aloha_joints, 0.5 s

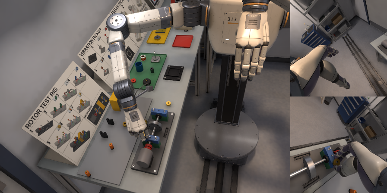R joints 96 69 -115 95 102 -35 -19, 566 -351 96, 0 0 -100, 80 60 0, 15, tips 13 30 124, 25 60 126, 6 60 125, -10 41 58, -21 40 53. L joints 108 11 -59 90 70 -115 70, 509 -7 487, 0 0 -100, -100 0 0, 96, tips 15 12 123, 21 -106 124, 4 -106 125, -13 -107 122, -28 -104 102. Torso joints 740. Base. Camera 1068 -37 948, -61 -32 -73, -30 94 -16
[1.889, 0.198, -1.037, 1.579, 1.219, -2.015, 1.213, 1.00, 0.015, 0.012, 0.123, 0.021, -0.106, 0.124, 0.004, -0.106, 0.125, -0.013, -0.107, 0.122, -0.028, -0.104, 0.102, 1.675, 1.204, -2.000, 1.657, 1.786, -0.612, -0.330, 0.15, 0.013, 0.030, 0.124, 0.025, 0.060, 0.126, 0.006, 0.060, 0.125, -0.010, 0.041, 0.058, -0.021, 0.040, 0.053, 0.740, 0.000, 0.000, 0.000]

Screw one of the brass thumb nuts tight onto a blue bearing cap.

[1.880, 0.204, -1.039, 1.596, 1.217, -2.014, 1.222, 1.00, 0.015, 0.012, 0.123, 0.021, -0.106, 0.124, 0.004, -0.106, 0.125, -0.013, -0.107, 0.122, -0.028, -0.104, 0.102, 1.716, 1.197, -2.068, 1.858, 0.971, -0.734, 0.936, 0.00, 0.020, 0.053, 0.116, 0.021, 0.045, 0.120, 0.005, 0.049, 0.120, -0.011, 0.043, 0.056, -0.021, 0.041, 0.051, 0.744, 0.000, 0.000, 0.000]
